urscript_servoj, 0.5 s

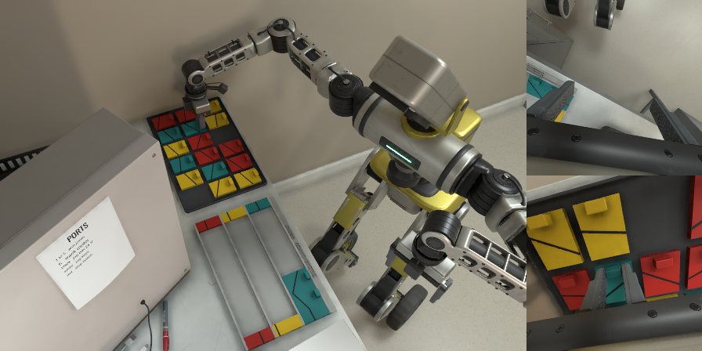R joints 78 104 -91 85 94 -77 0, 260 -626 28, 1 0 -100, 33 94 0, 23. L joints 102 60 -76 130 -69 104 -106, 309 209 197, 0 0 -100, 0 100 0, 110. Torso joints 295. Base. Camera 872 309 1176, -42 -44 -80, -72 69 1
servoj([1.3638, 1.8139, -1.5954, 1.4920, 1.6430, -1.3458, 0.0028]) # right
rq_move(202) # right
servoj([1.7790, 1.0421, -1.3290, 2.2668, -1.2125, 1.8184, -1.8586]) # left
rq_move(0) # left
set_torso([0.295])
set_base([0.000, 0.000, 0.0000])

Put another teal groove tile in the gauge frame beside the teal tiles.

servoj([1.3703, 1.8231, -1.5580, 1.5076, 1.6364, -1.3888, 0.0125]) # right
rq_move(255) # right
set_base([0.000, 0.000, -0.0002])
